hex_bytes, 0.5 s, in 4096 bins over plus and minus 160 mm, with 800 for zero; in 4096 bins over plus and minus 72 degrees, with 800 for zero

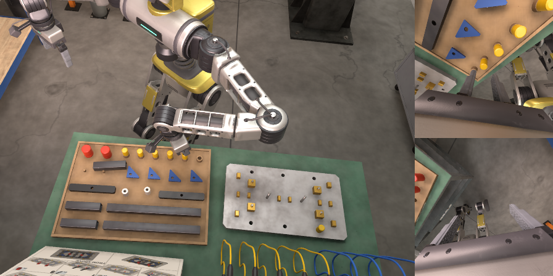R -461 806 804, 0 100 0, -75 0 66, 110. L -27 937 529, 24 97 11, -42 0 91, 35. Base. Camera 1032, 5 85 52, 100 -6 0

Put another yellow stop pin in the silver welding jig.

8008008008008008000008667D99FF800800800AF4800800800
